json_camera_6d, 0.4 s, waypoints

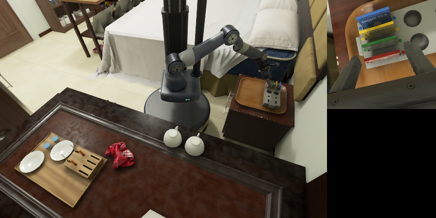R 808 -216 1302, 58 68 45, -39 72 -57, 72. Base. Camera 996, -8 -65 -75
{"arm": {"position": [0.808, -0.216, 1.302], "rotation": [0.709, -0.158, -0.688, -0.395, 0.719, -0.572], "gripper": 0.072}, "base": [0.000, 0.000, 0.000]}

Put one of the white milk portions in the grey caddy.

{"arm": {"position": [0.800, -0.274, 1.235], "rotation": [0.709, -0.156, -0.688, -0.396, 0.719, -0.571], "gripper": 0.072}, "base": [0.000, 0.000, 0.000]}
